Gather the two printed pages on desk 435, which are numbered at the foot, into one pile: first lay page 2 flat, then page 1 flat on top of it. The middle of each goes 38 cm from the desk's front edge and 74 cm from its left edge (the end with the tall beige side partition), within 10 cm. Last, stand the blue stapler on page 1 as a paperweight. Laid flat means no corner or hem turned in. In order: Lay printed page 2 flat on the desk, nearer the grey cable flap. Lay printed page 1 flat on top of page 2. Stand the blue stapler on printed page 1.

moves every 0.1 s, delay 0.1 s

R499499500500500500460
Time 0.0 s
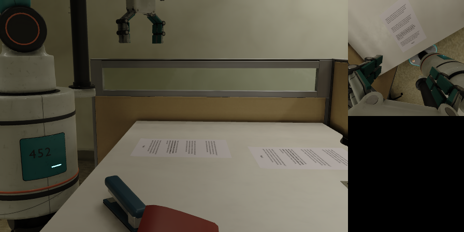C511 R473496540500600500425500434120e374386494

R497503492500499500460
R496509479500497500460
R494515466500495500460
R493520457500494500460
R494521454500493500460
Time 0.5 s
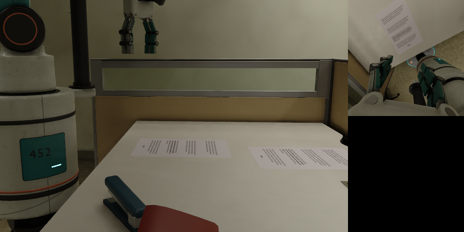C511 R471502529500600501429500430080e371386495

R494522454499493499460
R495522454499493499460
R496522453499493500460
R497523453498493500500
R498524453498493500500
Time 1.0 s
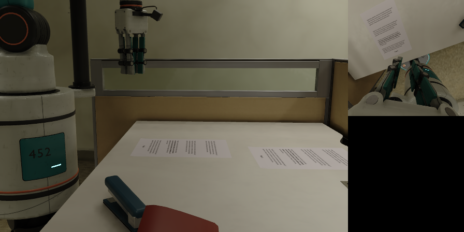C511 R469515503500600502439501421018e373385502

R499524454498493500500
R501525454498493500500
R503526455498493500500
R506527456499493500500
R510529459499493501500
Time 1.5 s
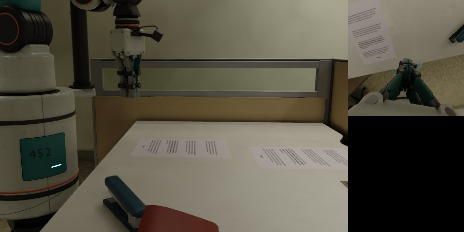C511 R470530478501600501450501413000e396384501

R515531463498493501500
R522533473498493500500
R529533485499493500500
R534530502499493500500
R536525518499493500500
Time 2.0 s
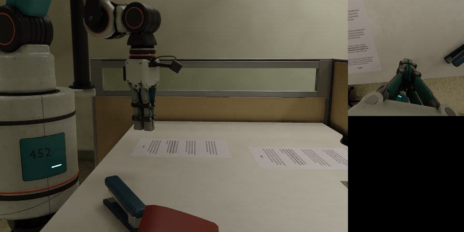C511 R483548463500600501462501407000e429392486

R534519530500493500500
R531515537500493500500
R527512541500493500500
R525510543501493499500
R524509544501493499500
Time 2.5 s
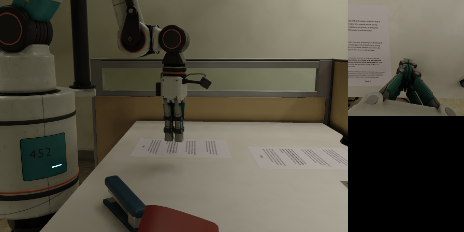C511 R501559482499600499475499403000e450402491

R522509545501493499500
R520508547501493500500
R519507548501493500500
R518508548501493499500
R516508548501493499500
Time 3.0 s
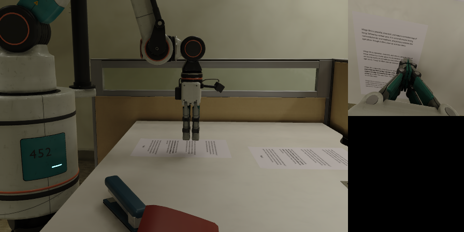C511 R513565508499600499489499401000e459408504

R513507543501494500500
R510505536501495500500
R506503523501496499500
R502500509
hold
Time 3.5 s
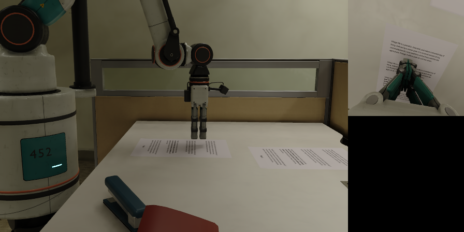C511 R519569527500600499499499400000e464414516

hold
hold
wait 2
R498497500
hold
hold
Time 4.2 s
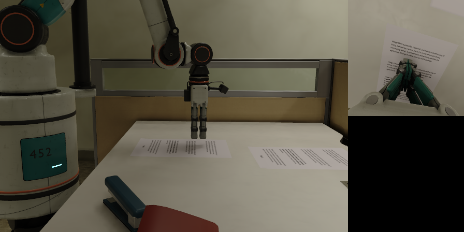C511 R519568527500600500498500400000e463413516

hold
R499506501
R499513500
R499512500
R499508500
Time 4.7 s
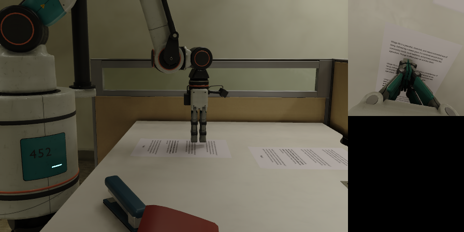C511 R519572527500600500498500400000e466416517

R499505500
R499504499
R500502491500502500500
R501502480500504500500
R503502467500506500500
